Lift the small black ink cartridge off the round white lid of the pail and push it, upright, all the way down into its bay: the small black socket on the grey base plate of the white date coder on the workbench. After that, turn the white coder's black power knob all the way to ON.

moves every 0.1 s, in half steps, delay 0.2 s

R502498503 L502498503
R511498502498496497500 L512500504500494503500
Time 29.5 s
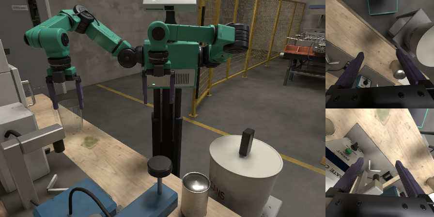C524 R416578424500600500600500504080e413505495 L497573424500600500600500505080e567520449

R525500497491492491500 L525504504503484508500
R541500495487486485500 L543506506504472512500
R553500494484480482500 L556508507506464515500
R563500492479476478500 L566508507508458519500
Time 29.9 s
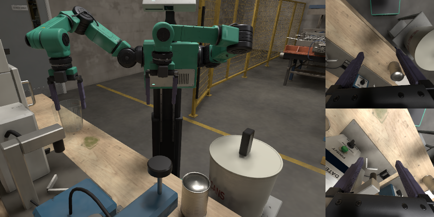C524 R419579423505600496599495509080e412506496 L500574425496600501599504513080e571521450

R570502492477474475500 L571508506507454520500
R573502492477474472500 L571510506507452520500
R573500492477474472500 L571510506508452519500
R572500491477472472500 L570510505508452519500e578524562
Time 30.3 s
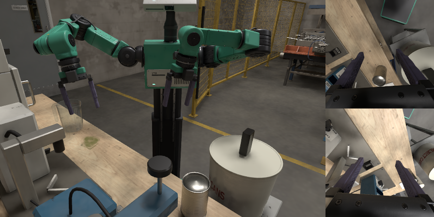C524 R435579420527595482593479532080e406516502 L517576426479598502585518549080e595526458

R570500492477472472500 L571510503510452520500e572524569
R571500493477472472500 L571508503510452520500
R573500495476474473500 L572508505508452519500
R573498495476474473500 L574510504508452519500
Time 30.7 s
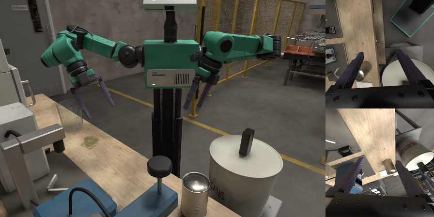C524 R449580418548584476580469552080e402524503 L530578426465594498562524575080e608530469

R573496495477472472500 L573510502507454520500
R570498495476472470500 L572510501507454520500
R568498496476474470500 L572508501508452519500
R568498496477474472500 L572508501508452519500
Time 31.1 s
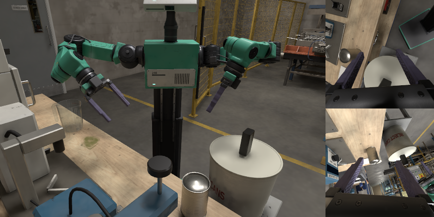C524 R467580416572565476556466575080e399536499 L548581426452587486521527594080e621541493

R568498496476474473500 L572510501508452519500
R568496498476474473500 L574510501508452519500
R566496497477474472500 L574508501508452519500
R566498497477474472500 L574508501507452520500e488524563
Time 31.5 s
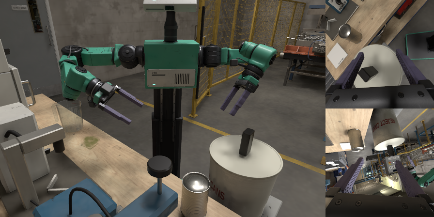C524 R480579415587546481535470589080e398545494 L562583426447581474486522597080e623545507

R566498500476474473500 L574510501507454520500e486524556
R563496499476474473500 L572512498508454519500e487518551
R562496500477474472500 L573516495508452519500
R556498502480476475500 L553530485506458515500
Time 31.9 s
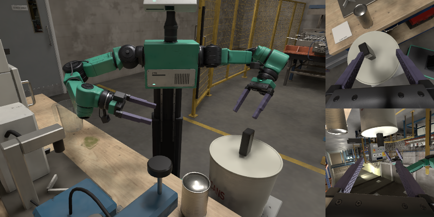C524 R495579415597525495510482598080e402561484 L579585426447574459450511586080e620551522

R547498501483480480500 L524548471504468512500
R534498500487486485500 L498548467503480508500
R526500501490490490500 L483538473
R514500502494494495500 L481522484
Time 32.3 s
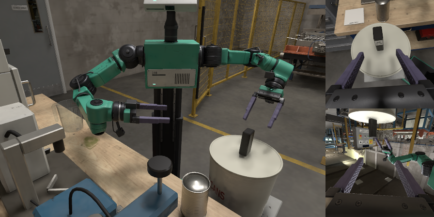C524 R507579414599506511490497599080e414576472 L587594420452571448426499568080e619551526

R503498505498498497500
hold
hold
R498498501
